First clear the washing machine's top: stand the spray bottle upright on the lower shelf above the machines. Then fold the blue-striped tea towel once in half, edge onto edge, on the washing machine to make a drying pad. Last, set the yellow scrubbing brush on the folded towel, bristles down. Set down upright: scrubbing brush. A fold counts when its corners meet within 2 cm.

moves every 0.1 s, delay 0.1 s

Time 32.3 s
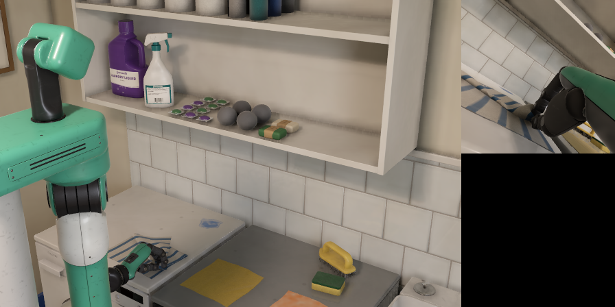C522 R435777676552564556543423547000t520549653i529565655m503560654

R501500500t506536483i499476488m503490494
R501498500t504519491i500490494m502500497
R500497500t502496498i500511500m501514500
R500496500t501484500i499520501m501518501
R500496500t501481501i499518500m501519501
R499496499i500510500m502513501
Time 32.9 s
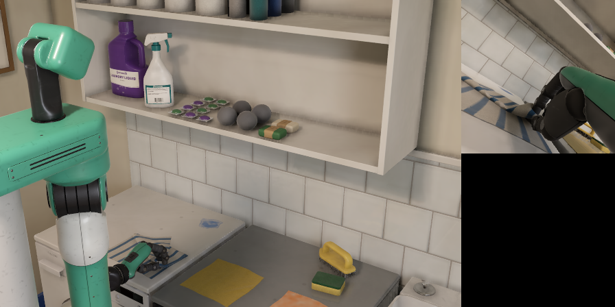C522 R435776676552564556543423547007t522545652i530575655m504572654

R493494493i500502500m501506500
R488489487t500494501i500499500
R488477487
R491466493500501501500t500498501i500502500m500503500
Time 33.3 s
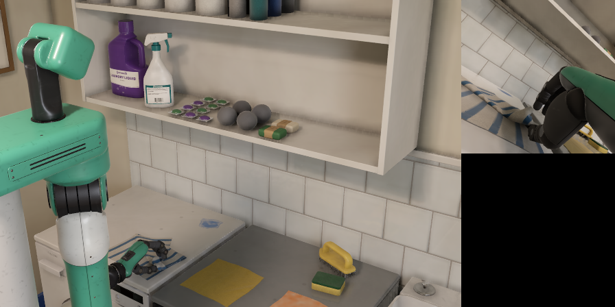C522 R433773673552564556543423547032t522531653i530584655m506584654

R496464504498503504500t500496500i500506500m500506500
R500467517497506507500m500505500
R502481526495509510500
R502494530494511512500
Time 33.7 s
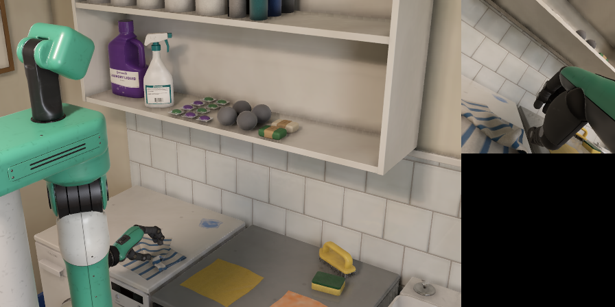C522 R430758674551569552550427547041t521528653i530588655m506589654

R502500532494512513500
R502500533494512513500
R503500532494512513500
R503501531494511513500
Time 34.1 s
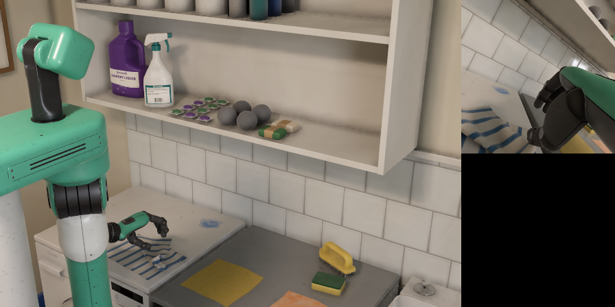C522 R431758688544582537570443542042t521527653i530589655m506589654

R503501532494511514500
R503501532494511514500
R503501532494511513500
R504501532494512513500
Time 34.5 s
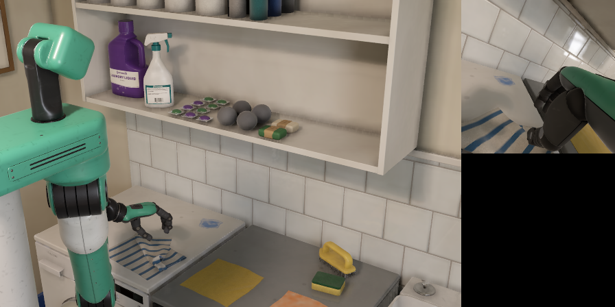C522 R431759701531592522587463533043t521527653i530590655m506589654

R504501532494512514500
R504501531494511514500
R504501531494510513500
R504501529495510512500
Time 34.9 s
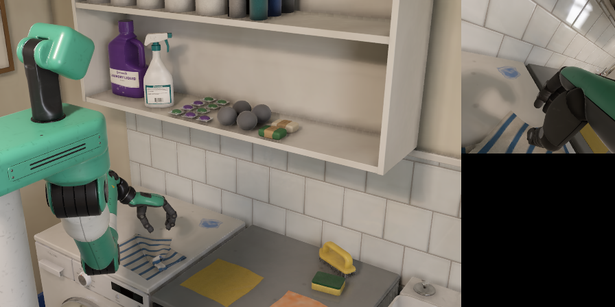C522 R432761714515599508597484519043t521527653i530590655m506589654

R502500522496508509500
R502500514498505507500
R501500507499502504500
R501499502500501501500
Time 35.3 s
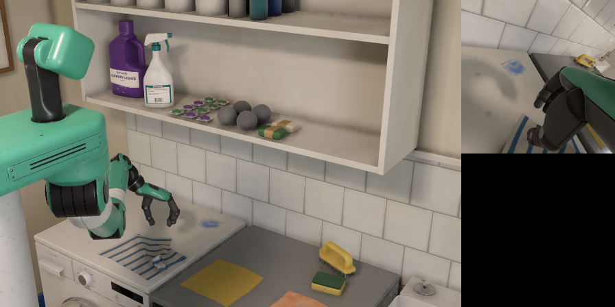C522 R432761724501600500600499507043t521527653i530590655m506589654

hold
hold
R500510499500503500500
R501521497500507500500
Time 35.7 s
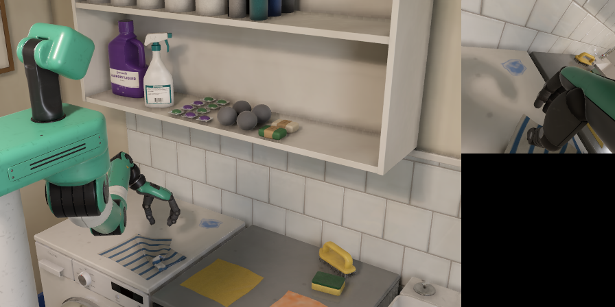C522 R433761724500600500600500506043t521527653i530590655m506589654

R502528497500509500500
R502530497500508500500
R501526499500505500500
R500519499
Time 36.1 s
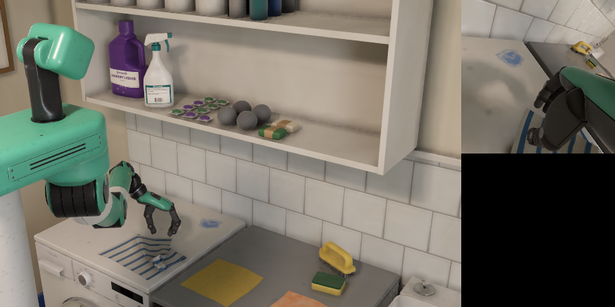C522 R433773723500600499600500495043t521527653i530590655m506589654

R500510500501501500500
hold
hold
hold
